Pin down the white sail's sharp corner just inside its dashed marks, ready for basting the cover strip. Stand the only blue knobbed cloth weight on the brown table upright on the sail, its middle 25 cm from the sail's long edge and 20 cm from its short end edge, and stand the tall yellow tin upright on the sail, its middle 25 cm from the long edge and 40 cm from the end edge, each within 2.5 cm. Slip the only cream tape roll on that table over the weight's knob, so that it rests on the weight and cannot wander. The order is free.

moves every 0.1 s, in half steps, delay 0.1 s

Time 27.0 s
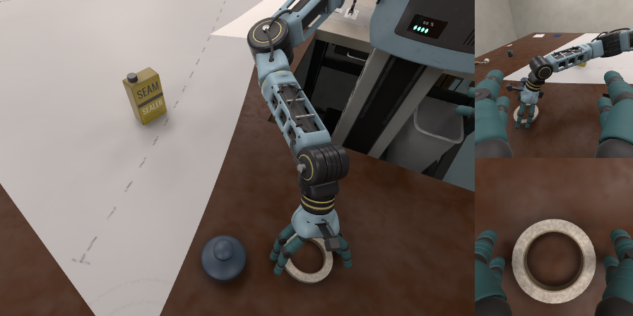C553 R542646293505588453400500490112t519428627i519571627m481572628r481429627e522588393 L597577322402513516517505598112t519566631i519434631m481434631r481566631e693620352

Rm500490503r500509503
Rt500509502i500491502m500491502r500510502
Ri500493501m500494501r500507501
Rt500501500i500498501m500498501r500502501
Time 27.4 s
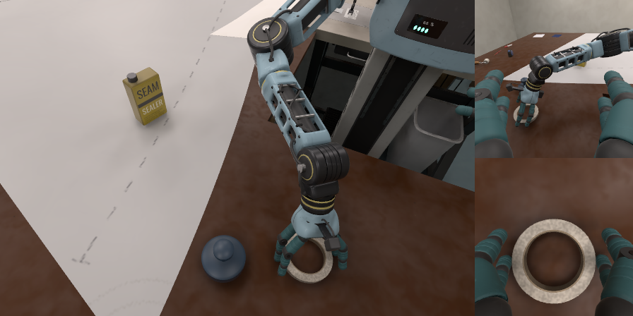C553 R542646293505588453400500490106t519440631i519562631m481561631r481438631e522588393 L597577321402513516517505598112t519566631i519434631m481434631r481566631e693620352

Rt500506502i500489503m500488503r500512503
Rt500515503i500476504m500474504r500526504
Rt500524502i500463501m500460501r500540502
Rt500523500i500464498m500456499r500544500
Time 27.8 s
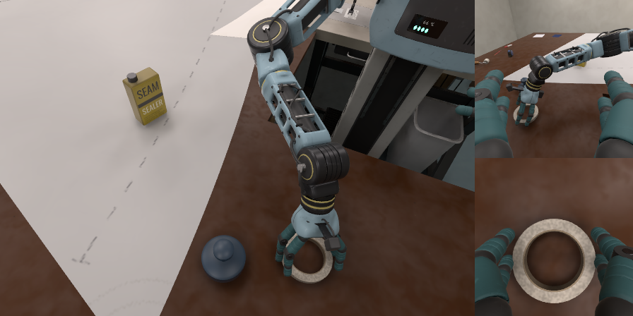C553 R542646293505588453400500490079t519451634i519546635m481559632r481440632e522588393 L597577322402513516517505598112t519566631i519434631m481434631r481566631e693620352

R501496503t500487497i500518496m500499499r500502499
R499480502
R497460501500502500500e492480497
R486432500500508500500m500497500e487468498
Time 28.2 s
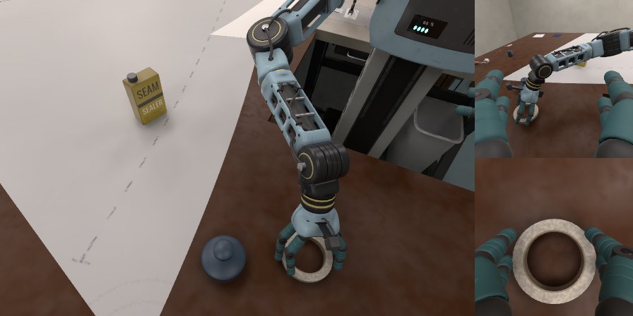C553 R542644293505588453400500490087t519446632i519549633m481561630r481439630e522588394 L597577321402513516517505598112t519566631i519434631m481434631r481566631e693620352

R471414500500514500500m500496501r500504501e484462499
R448404498500522500500m500495501r500505501e484458499
R429410497500528500500
R409428495500534500500m500494501r500506502
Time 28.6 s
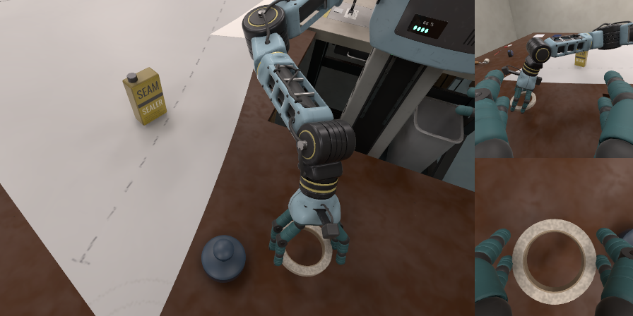C553 R535629293500588453400500500099t519442631i519557631m481561630r481440630e519582394 L597577322402513516517505598112t519566631i519434631m481434631r481566631e693620352

R394448495500536500500
R385472494500536500500m500494502r500506502
R382488494499534502500m500493502r500507502
R387500495499532502500
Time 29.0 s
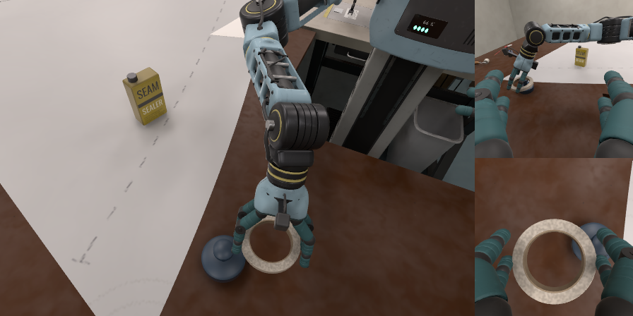C553 R515621291490588454402501522099t519442631i519557631m481560630r481440630e517577394 L597577322402513516517505598112t519566631i519434631m481434631r481566631e693620352

R399502496499528502500m500492502r500508502
R422500497501522503500
R445500499501516503500
R470500501m500491502r500509502
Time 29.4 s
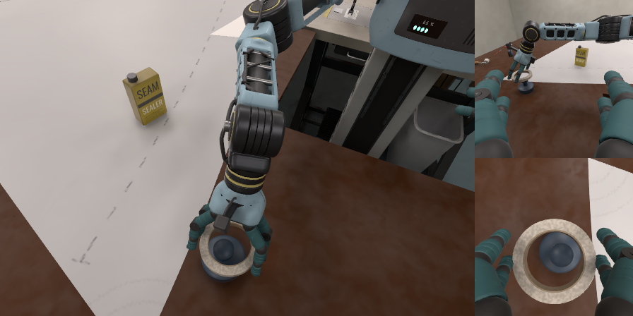C553 R498621290483588456407501537099t519442631i519557631m481560630r481440631e519575391 L597577322402513516517505598112t519566631i519434631m481434631r481566631e693620352

R489500502499504502500
R499498502m500490503
Rr500510502
Rm500490503
Rm500489502
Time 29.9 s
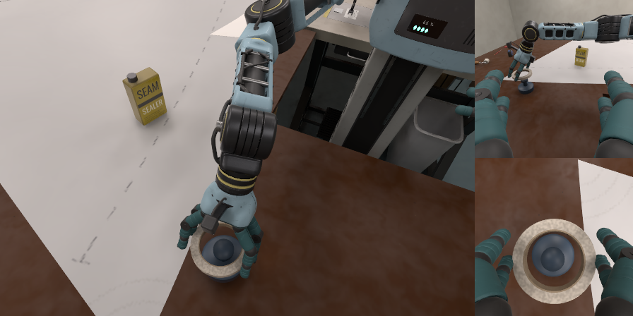C553 R495621290481588457408500540099t519442631i519557631m481560631r481440631e520575390 L597577322402513516517505598112t519566631i519434631m481434631r481566631e693620352

Rr500511502
Rm500488502
R503498502
Rr500512503
Rm500488502
Rr500513503
Rm500487502
hold
R504506505r500514502
R508524510
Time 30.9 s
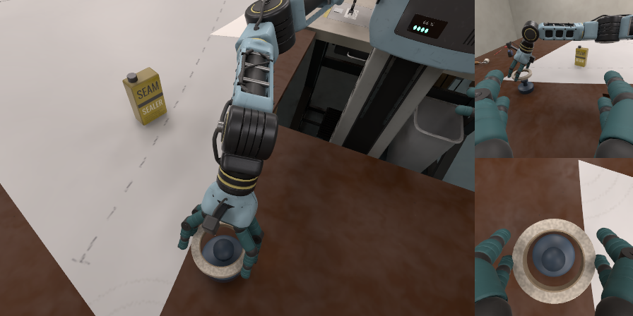C553 R496621290481588457408500540099t519442631i519557631m481559631r481440631e520575390 L597577322402513516517505598112t519566631i519434631m481434631r481566631e693620352

R506546512m500486502
R506562509r500515503e503520502
R504562505
R502550504m500485503
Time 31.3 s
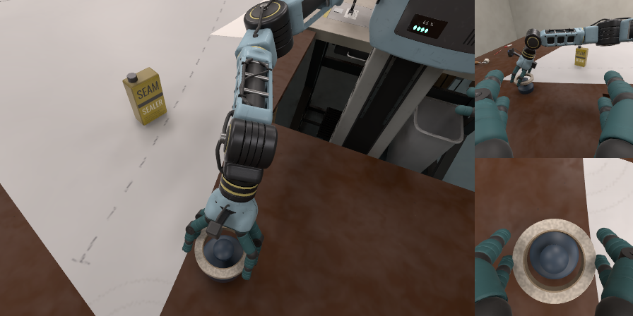C553 R496630291481588457408500540099t519442631i519557631m481560630r481440631e520578391 L597577322402513516517505598112t519566631i519434631m481434631r481566631e693620352

R501536503
R501528503r500516503
R501520503m500484503
hold
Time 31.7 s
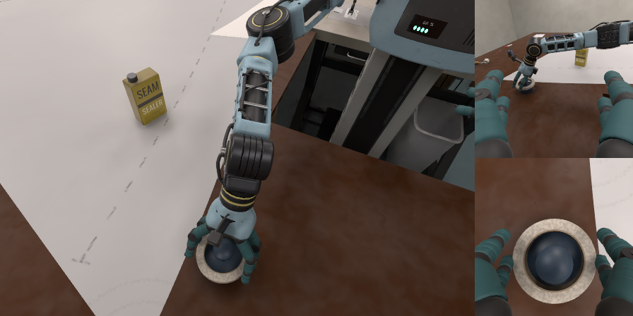C553 R496637291481588457408500540099t519442631i519557631m481560631r481441631e521581391 L597577322402513516517505598112t519566631i519434631m481434631r481566631e693620352

Rm500483503r500516502
hold
Rr500517502
Rm500482503
Rt500488498i500512498m500495504r500504504
Rt500486496i500515496m500500502r500499502
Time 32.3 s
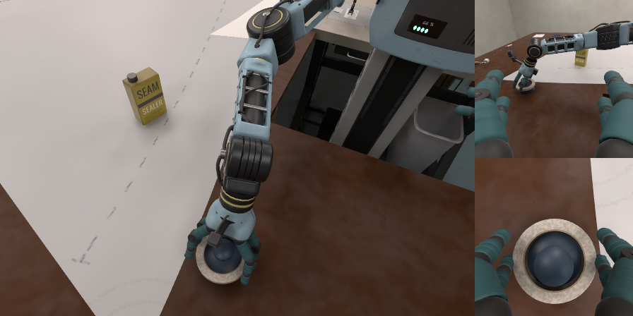C553 R496638291481588457408500540099t519442631i519557631m481560631r481441631e522581390 L597577322402513516517505598112t519566631i519434631m481434631r481566631e693620352

Rt500489497i500512497m500502501r500497501
Rm500504500r500496499
Rm500505499r500494499
Rm500508497r500492497
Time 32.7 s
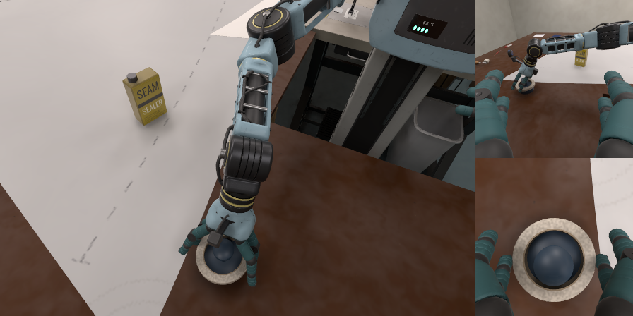C553 R496638291481588457408500540112t519428628i519571628m481563632r481437632e522581390 L597577322402513516517505598112t519566631i519434631m481434631r481566631e693620352

Rm500507497r500493497
Rm500506497r500495497
hold
hold
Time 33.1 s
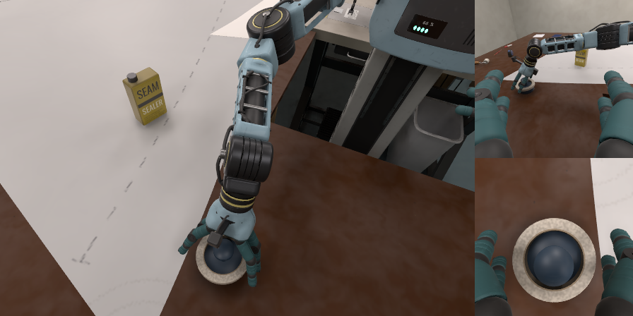C553 R496638291481588457408500540112t519428628i519572628m481570629r481429629e522581390 L597577322402513516517505598112t519566631i519434631m481434631r481566631e693620352

R502494504497500501500
R504484508492500504500
R505472513483498508500
R509462518473498511500
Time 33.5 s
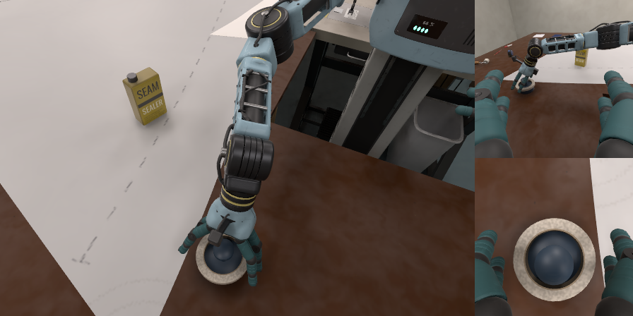C553 R496637292480587455408500540112t519428628i519572628m481572628r481428628e520581392 L597577321402513516517505598112t519566631i519434631m481434631r481566631e693620352

R510458524467496513500t500512503i500488503m500486503r500512503
R512462528461496514500
R511470530458496515500m500489502
R512478528458496515500t500514501i500486501m500486501r500514501
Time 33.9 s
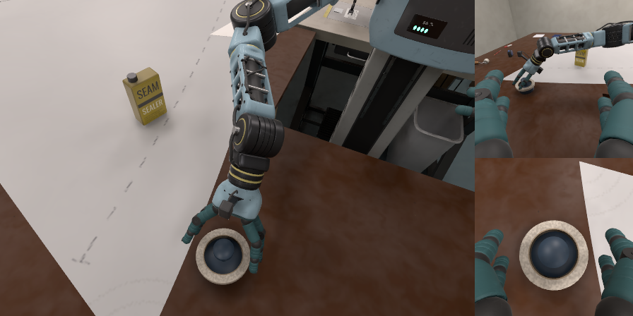C553 R498630295474575439408500539111t519437630i519564630m481563630r481436630e512583405 L597577322402513516517505598112t519566631i519434631m481434631r481566631e693620352

R512486525464496514500t500513500i500487500m500487500r500513500
R511492520472496512500t500512500i500488500m500488500r500513500e491512542
R508496513480496508500t500512500i500488500m500489500r500512500
Rt500506500i500488500m500489500r500512500
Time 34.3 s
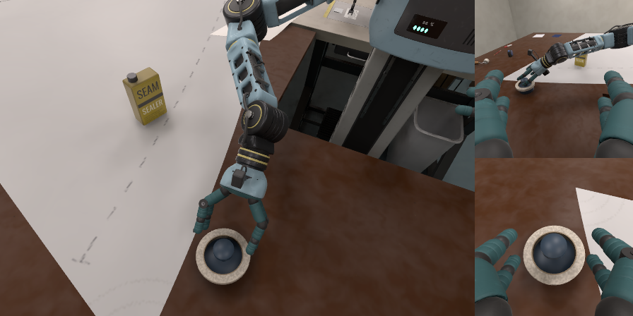C553 R499627299470557424407500537082t519452631i519550631m481549631r481450631e508586417 L597576322402513516517505598112t519566631i519434631m481434631r481566631e693620352

Rt500508500i500488500m500489500r500512500
Rt500504500i500496500m500497500r500504500
Rt500509499i500488499m500489499r500512499
Rt500501500i500499500m500500499r500499500
